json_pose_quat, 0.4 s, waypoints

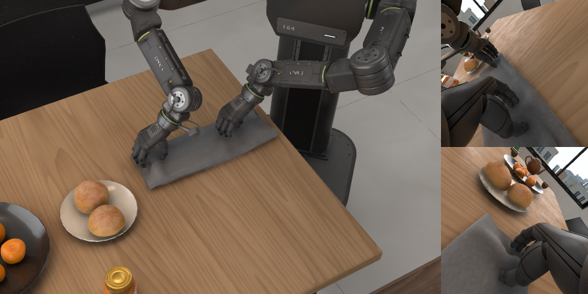R 552 -326 13, 1 -1 -100, 65 -76 1, 44, tips 13 11 105, 18 67 105, 4 68 105, -11 62 102, -23 64 92. L 376 -159 13, 1 -1 -100, -67 74 -1, 33, tips 13 -16 104, 17 -62 105, 3 -62 105, -11 -57 102, -23 -58 92. Camera 1754 118 1490, -65 -14 -74, -26 97 4
{"right": {"position": [0.552, -0.326, 0.013], "rotation": [0.005, 0.938, 0.347, 0.005], "gripper": 0.044, "thumb": [0.013, 0.011, 0.105], "index": [0.018, 0.067, 0.105], "middle": [0.004, 0.068, 0.105], "ring": [-0.011, 0.062, 0.102], "little": [-0.023, 0.064, 0.092]}, "left": {"position": [0.376, -0.159, 0.013], "rotation": [0.003, -0.360, 0.933, -0.006], "gripper": 0.033, "thumb": [0.013, -0.016, 0.104], "index": [0.017, -0.062, 0.105], "middle": [0.003, -0.062, 0.105], "ring": [-0.011, -0.057, 0.102], "little": [-0.023, -0.058, 0.092]}}

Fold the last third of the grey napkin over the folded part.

{"right": {"position": [0.542, -0.317, 0.028], "rotation": [0.006, 0.935, 0.356, 0.002], "gripper": 0.021, "thumb": [0.013, 0.026, 0.103], "index": [0.018, 0.057, 0.104], "middle": [0.004, 0.060, 0.105], "ring": [-0.011, 0.057, 0.102], "little": [-0.023, 0.059, 0.092]}, "left": {"position": [0.376, -0.162, 0.025], "rotation": [0.005, -0.364, 0.931, -0.009], "gripper": 0.015, "thumb": [0.013, -0.027, 0.102], "index": [0.017, -0.054, 0.104], "middle": [0.003, -0.056, 0.104], "ring": [-0.011, -0.054, 0.102], "little": [-0.023, -0.056, 0.092]}}
